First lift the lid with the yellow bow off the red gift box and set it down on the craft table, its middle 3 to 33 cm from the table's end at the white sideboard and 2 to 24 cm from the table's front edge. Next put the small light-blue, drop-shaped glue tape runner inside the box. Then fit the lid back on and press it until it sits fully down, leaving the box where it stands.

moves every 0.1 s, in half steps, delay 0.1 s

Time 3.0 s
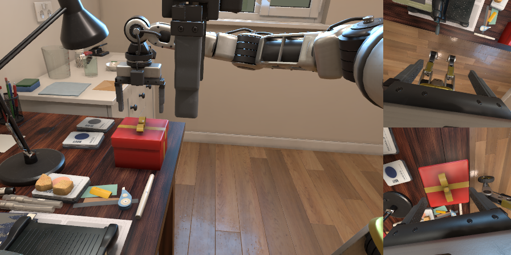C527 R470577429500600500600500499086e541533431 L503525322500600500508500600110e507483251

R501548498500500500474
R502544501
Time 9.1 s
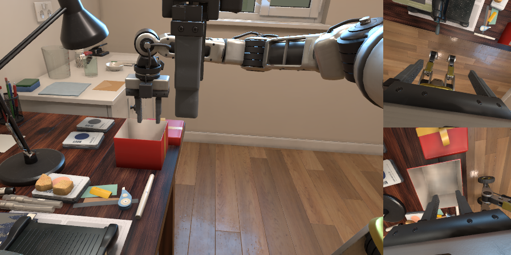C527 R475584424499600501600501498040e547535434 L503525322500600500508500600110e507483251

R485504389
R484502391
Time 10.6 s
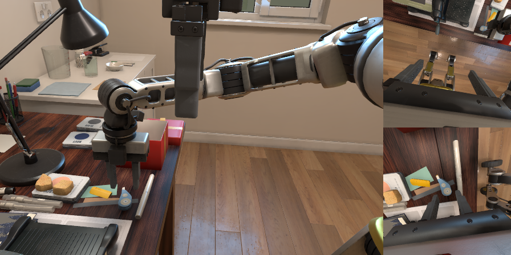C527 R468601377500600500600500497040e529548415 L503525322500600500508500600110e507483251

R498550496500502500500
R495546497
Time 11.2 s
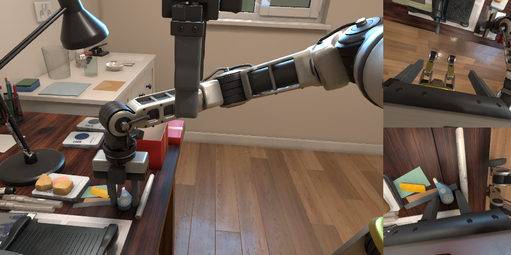C527 R468614376500600500600500496040e529552412 L503525322500600500508500600110e507483251

hold
hold
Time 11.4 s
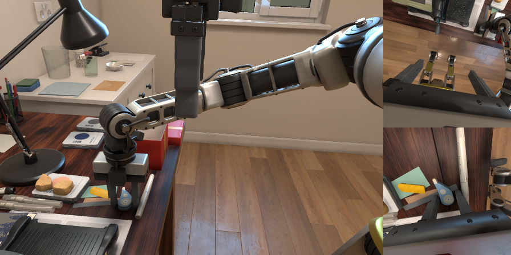C527 R468614376500600500600500496040e529552412 L503525322500600500508500600110e507483251

R500500500500502500460
hold
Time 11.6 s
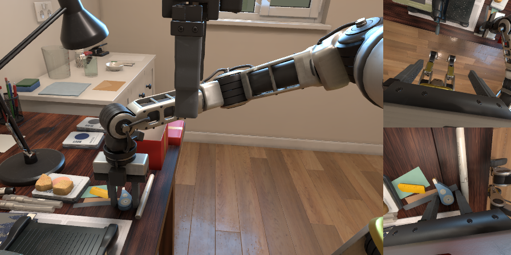C527 R468614376500600500600500496040e529552412 L503525322500600500508500600110e507483251

hold
hold
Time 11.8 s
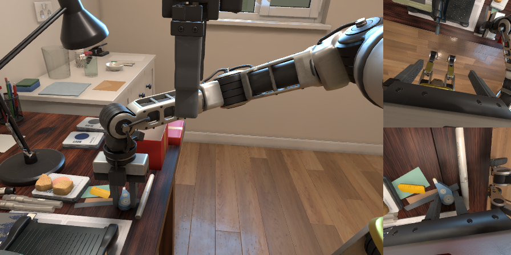C527 R468614376500600500600500495030e529552412 L503525322500600500508500600110e507483251

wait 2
R500494500
R501468503
R500438507e501484513
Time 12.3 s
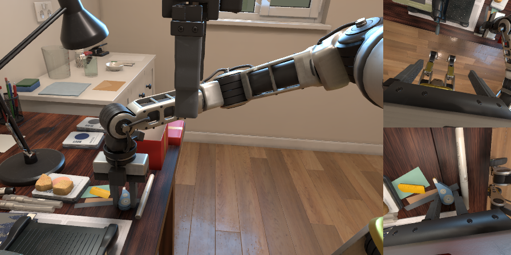C527 R468614376500600500600500495030e529552412 L503525322500600500508500600110e507483251

R500414514
R502402523
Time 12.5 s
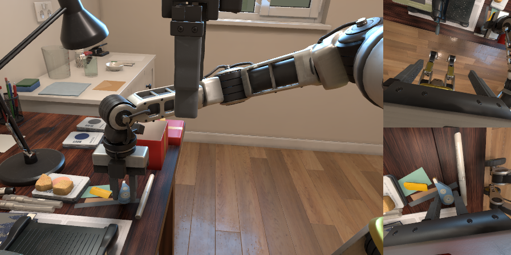C527 R468608376500600500600500495030e530550414 L503525322500600500508500600110e507483251

R505402544
R507412562
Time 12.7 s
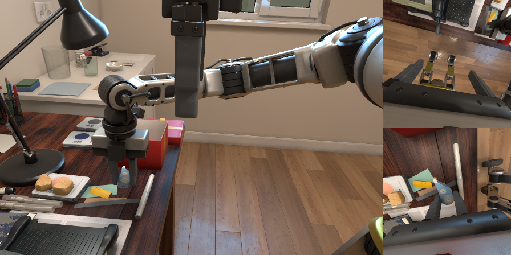C527 R468597379499600500600501495030e530546416 L503525322500600500508500600110e507483251

R506434581498502499500
R505458594
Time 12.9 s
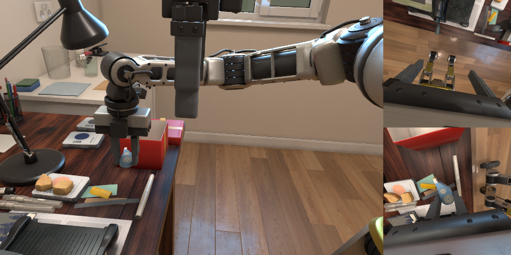C527 R469587385500600500600501495030e531542420 L503525322500600500508500600110e507483251

R501478606500502500500
R501490611
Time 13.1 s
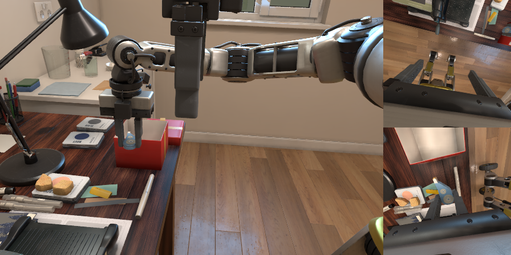C527 R469582395500600499600500494030e534539424 L503525321500600500508500600110e507483251

R502496609502502501500
R505502601
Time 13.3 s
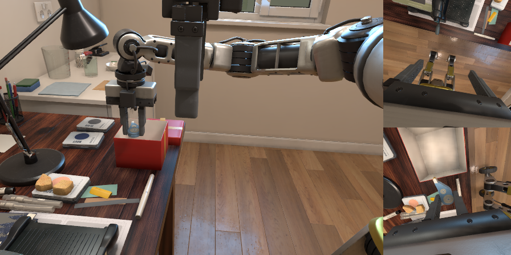C527 R469581407500600499600500494030e538537427 L503525322500600500508500600110e507483251

R505508590501502498500
R505516573
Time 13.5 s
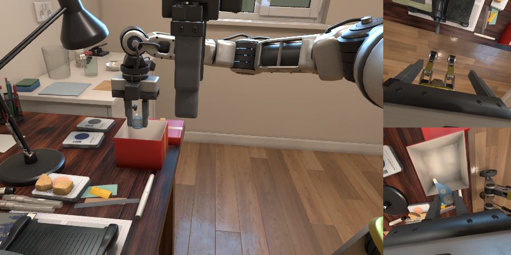C527 R470581418499600500600500493030e541535430 L503525322500600500508500600110e507483251

R502524540
R501526513502500501500
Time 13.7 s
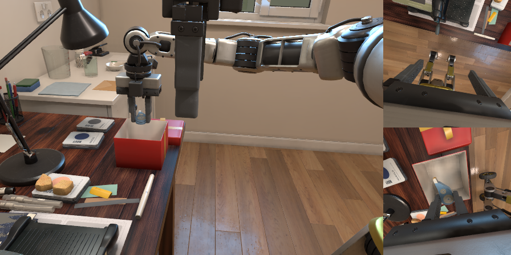C527 R471583426500600500600499493030e542535431 L503525322500600500508500600110e507483251

R499516502
hold
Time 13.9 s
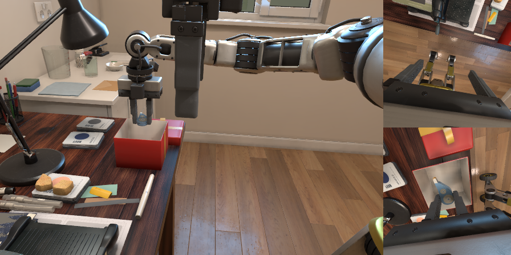C527 R471586428500600500600500493030e542536431 L503525322500600500508500600110e507483251

hold
R501504498
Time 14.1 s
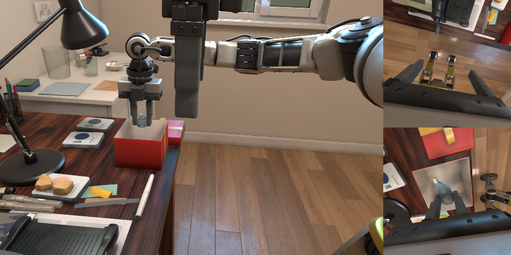C527 R471586428500600500600500493030e542536431 L503525322500600500508500600110e507483251

R501524498
R501550498
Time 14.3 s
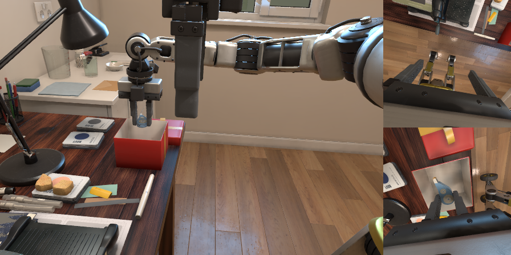C527 R471587428500600500600500493030e543536431 L503525322500600500508500600110e507483251

R500578500
R498594503
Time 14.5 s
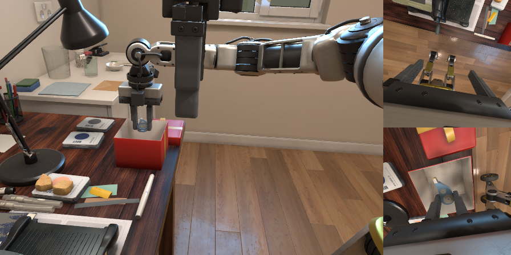C527 R471591428500600500600500493030e543538430 L503525322500600500508500600110e507483251

R499586502
R500564500
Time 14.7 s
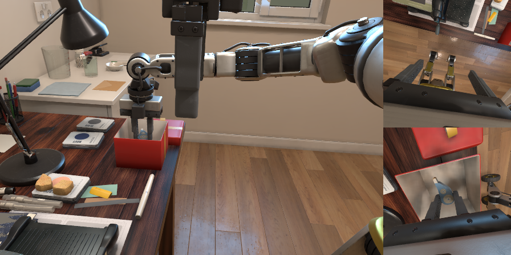C527 R471602428500600500600500493030e542541429 L503525322500600500508500600110e507483251

R499544502
R497530501
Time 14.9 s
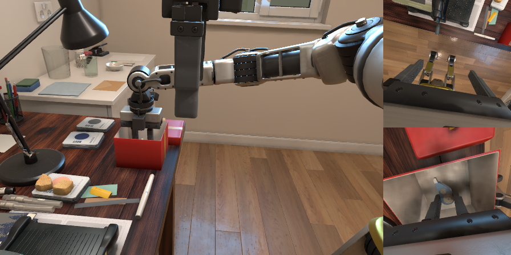C527 R471609428500600500600500493030e542544428 L503525322500600500508500600110e507483251

R498516499
hold
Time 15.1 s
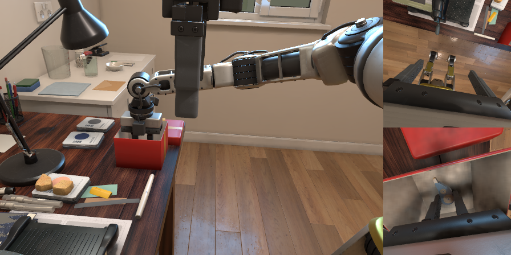C527 R470612428500600500600500493030e541545427 L503525322500600500508500600110e507483251

R500500500
hold
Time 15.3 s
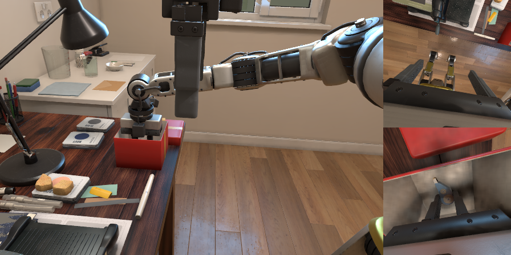C527 R470613428500600500600500493030e541545426 L503525322500600500508500600110e507483251

R500500500500500500515
hold
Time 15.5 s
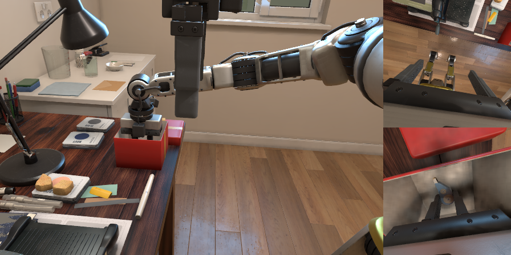C527 R470613428500600500600500493031e541545426 L503525322500600500508500600110e507483251

hold
hold
R500496500
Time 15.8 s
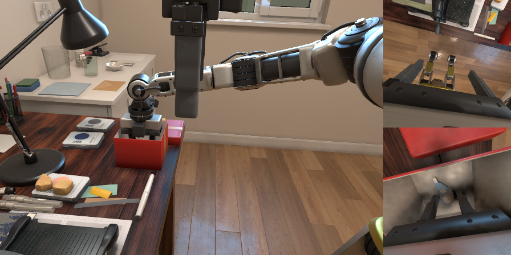C527 R470613428500600500600500493045e541545427 L503525322500600500508500600110e507483251

R501476503
R499450504
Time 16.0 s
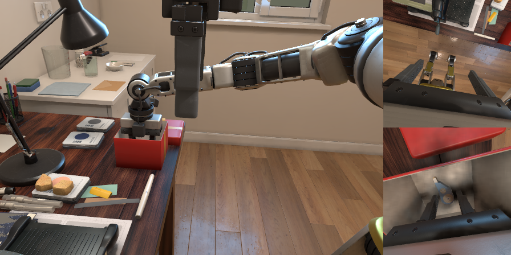C527 R470612428500600500600500493045e541545427 L503525322500600500508500600110e507483251

R502428511
R505416518
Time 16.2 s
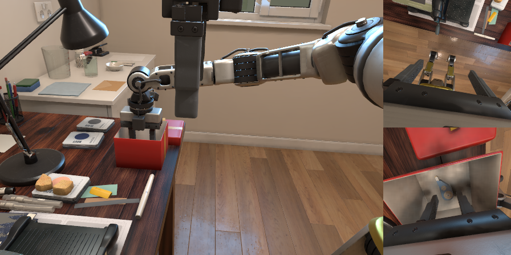C527 R470606429500600500600500493045e542543428 L503525322500600500508500600110e507483251

R513414530
R518420545498498499500
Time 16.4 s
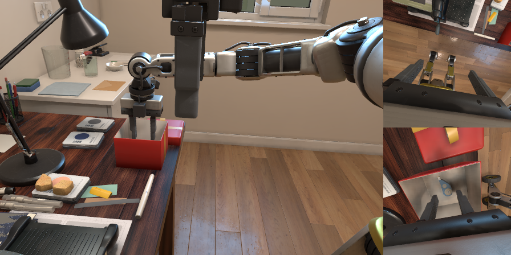C527 R471597431500600500600500493045e543540430 L503525322500600500508500600110e507483251

R522440568500496500500
R524466583500494500500
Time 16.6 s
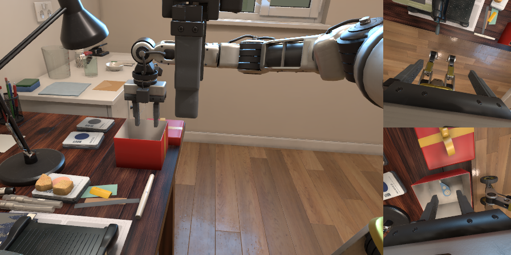C527 R473588437500600500600500494045e545536432 L503525321500600500508500600110e507483251

R526488591500494500500
R525502593500494500500
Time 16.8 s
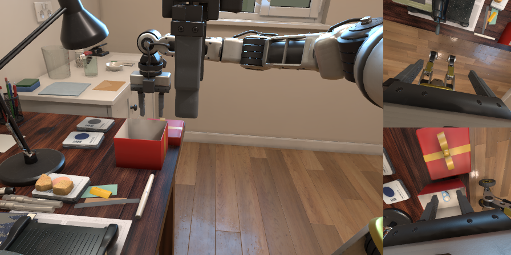C527 R476586446500600500600500496045e547534434 L503525322500600500508500600110e507483251

R525514589500494500500
R521526576500494500500
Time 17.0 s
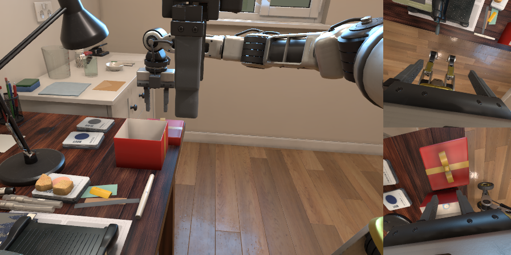C527 R479586456500600500600500498045e548533434 L503525322500600500508500600110e507483251

R516536552
R510538528
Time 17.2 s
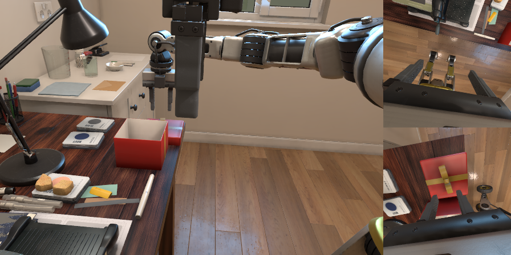C527 R481590464500600499600500500045e547533434 L503525322500600500508500600110e507483251

R506524513
hold
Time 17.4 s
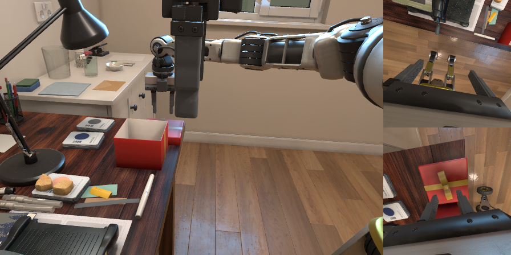C527 R482593466500600499600500500045e547534434 L503525322500600500508500600110e507483251

R500502500
hold
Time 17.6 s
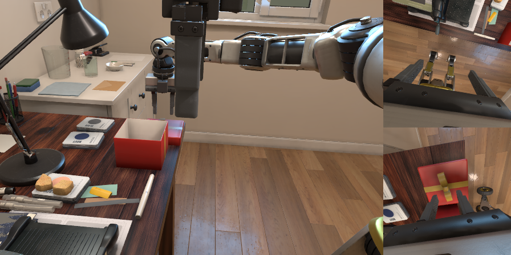C527 R482594466500600500600500500045e546534433 L503525322500600500508500600110e507483251

R500504500
R501520498
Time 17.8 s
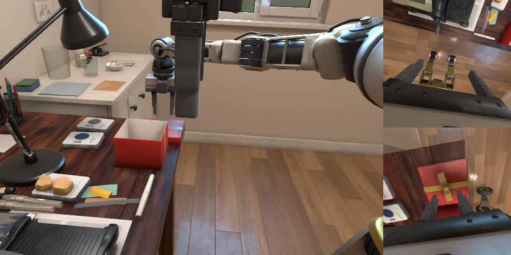C527 R482594466500600500600500500045e547534433 L503525322500600500508500600110e507483251

R501538498500498500500
R503548499
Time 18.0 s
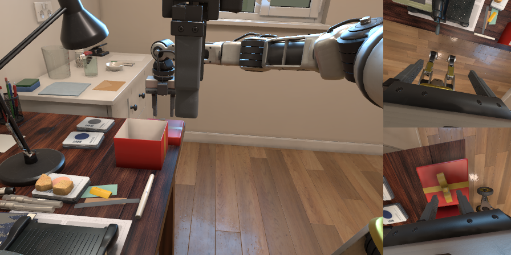C527 R483597466500600500600500500045e547535433 L503525321500600500508500600110e507483251

R502546501
R501534503
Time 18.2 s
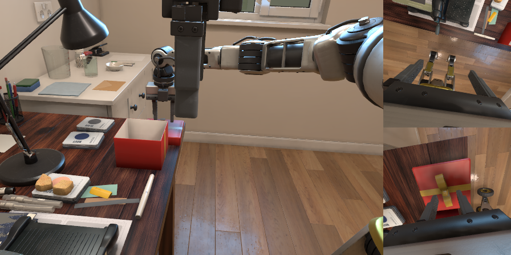C527 R483602466500600500600500501045e546537433 L503525322500600500508500600110e507483251

R501524503
R501514503
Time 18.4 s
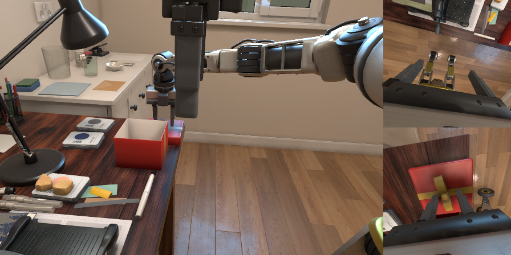C527 R483605466500600500600500501045e545538432 L503525322500600500508500600110e507483251

R500504500
hold
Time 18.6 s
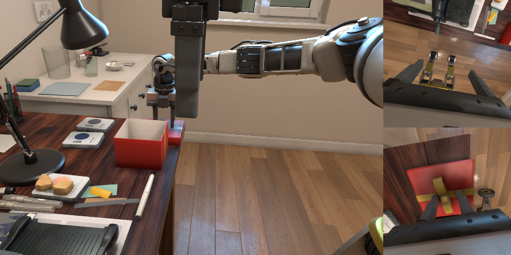C527 R483607467500600500600500501045e544539431 L503525322500600500508500600110e507483251

hold
R500500500500500500460
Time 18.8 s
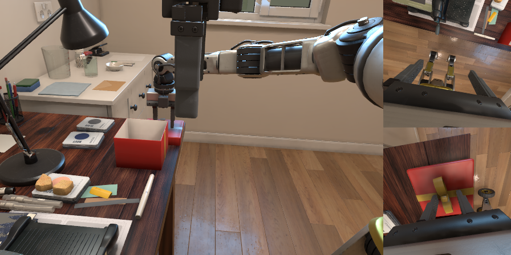C527 R483606466500600500600500501045e545539431 L503525322500600500508500600110e507483251

R500500500500500500460
R500500500500500500460
